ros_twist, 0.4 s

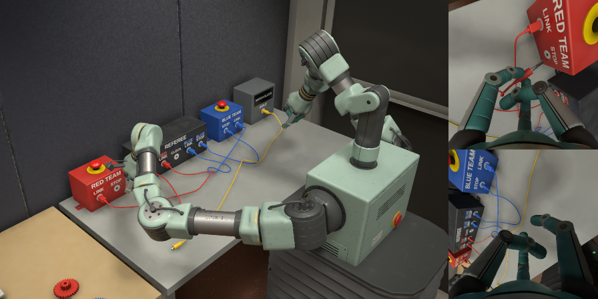R 504 -335 170, 50 0 -87, -87 0 -50, 33, tips 0 28 102, 20 11 146, -19 12 147. L 670 269 101, 39 6 -92, 91 14 40, 18, tips 0 -28 101, 10 0 145, -13 -1 146. Base. Camera -411 988 1027, 58 -62 -53, -73 -68 1

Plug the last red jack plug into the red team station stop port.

right_twist: {linear: {x: 0.000, y: 0.000, z: 0.000}, angular: {x: 0.00, y: 0.00, z: 0.00}}
right_gripper: {position: 0.033}
right_thumb: {thumb_x: 0.000, thumb_y: 0.000, thumb_z: 0.000}
right_index: {index_x: 0.000, index_y: 0.000, index_z: 0.000}
right_middle: {middle_x: 0.000, middle_y: 0.000, middle_z: 0.000}
left_twist: {linear: {x: 0.052, y: -0.006, z: -0.089}, angular: {x: -0.01, y: 0.01, z: -0.10}}
left_gripper: {position: 0.003}
left_thumb: {thumb_x: 0.000, thumb_y: 0.000, thumb_z: 0.000}
left_index: {index_x: 0.000, index_y: 0.000, index_z: 0.000}
left_middle: {middle_x: 0.000, middle_y: 0.000, middle_z: 0.000}
cmd_vel: {linear: {x: 0.000, y: 0.000}, angular: {z: 0.000}}
